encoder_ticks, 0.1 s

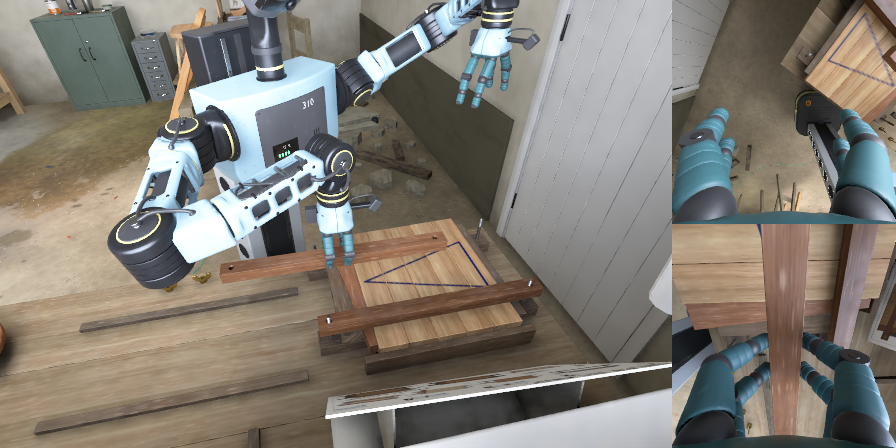R joints 82 44 -78 128 89 -99 119, 354 -114 159, 1 -1 -100, 81 -58 2, 25, tips 18 -19 130, 19 22 131, -19 22 131, -19 -20 130. L joints 142 68 -109 102 -64 115 -53, 389 337 371, 0 0 -100, 0 -100 0, 112, tips 19 66 131, 19 -66 131, -19 -66 131, -19 66 131. Torso joints 580. Base. Camera 767 -482 676, -58 52 -62, 70 71 -6
2983,2548,1162,3503,3058,917,3400,25,18,-19,130,19,22,131,-19,22,131,-19,-20,130,3667,2820,811,3214,1319,3355,1447,112,19,66,131,19,-66,131,-19,-66,131,-19,66,131,580,0,0,2048

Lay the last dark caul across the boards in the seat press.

3004,2383,1143,3407,3051,918,3466,10,18,7,118,19,-19,106,-19,-20,106,-19,19,106,3668,2818,812,3210,1322,3358,1446,112,19,66,131,19,-66,131,-19,-66,131,-19,66,131,578,0,0,2048
